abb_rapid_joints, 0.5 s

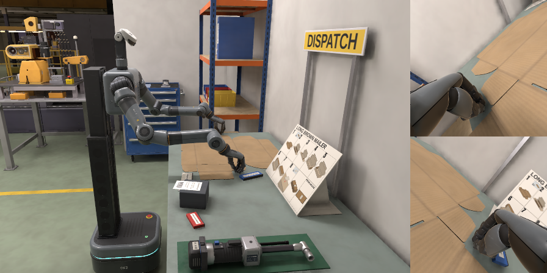R joints 22 36 -6 72 45 -49 -11, 675 -419 869, 13 2 -99, 98 16 14, 0, tips 16 42 122, 24 51 124, 6 50 124, -13 52 121. L joints 23 26 -22 82 22 -50 15, 684 228 868, 13 -3 -99, -97 19 -13, 0, tips 16 -42 123, 24 -51 125, 6 -50 124, -13 -52 121. Torso joints 726. Base. Camera 361 -1814 1522, 10 94 -31, 99 -10 1
T_ROB_R: MoveAbsJ [21.6,35.7,-5.6,72.3,44.5,-48.8,-11.4], vmax, fine, tool0;
T_ROB_R: g_MoveTo 0.0;
T_ROB_R: Set_thumb [16.2,42.5,122.4];
T_ROB_R: Set_index [23.8,51.0,124.4];
T_ROB_R: Set_middle [5.6,49.6,123.6];
T_ROB_R: Set_ring [-13.0,51.7,121.1];
T_ROB_L: MoveAbsJ [22.9,26.3,-22.2,82.1,22.1,-50.1,15.0], vmax, fine, tool0;
T_ROB_L: g_MoveTo 0.0;
T_ROB_L: Set_thumb [16.4,-41.7,123.2];
T_ROB_L: Set_index [23.8,-51.2,124.8];
T_ROB_L: Set_middle [5.6,-50.4,124.1];
T_ROB_L: Set_ring [-13.0,-51.6,121.1];
Set_torso [725.9];
Set_base [0.0,0.0,0.0];

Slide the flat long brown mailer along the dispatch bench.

T_ROB_R: MoveAbsJ [14.7,34.1,-5.5,82.1,39.5,-49.6,-6.4], vmax, fine, tool0;
T_ROB_R: Set_thumb [20.9,70.2,108.5];
T_ROB_R: Set_index [22.8,32.8,115.5];
T_ROB_R: Set_middle [5.6,41.9,119.8];
T_ROB_R: Set_ring [-13.4,51.9,121.2];
T_ROB_L: MoveAbsJ [16.3,28.8,-20.5,89.1,22.0,-50.1,15.0], vmax, fine, tool0;
T_ROB_L: Set_thumb [21.3,-71.4,107.9];
T_ROB_L: Set_index [22.9,-33.5,115.8];
T_ROB_L: Set_middle [5.6,-41.4,120.1];
T_ROB_L: Set_ring [-13.4,-51.8,121.1];
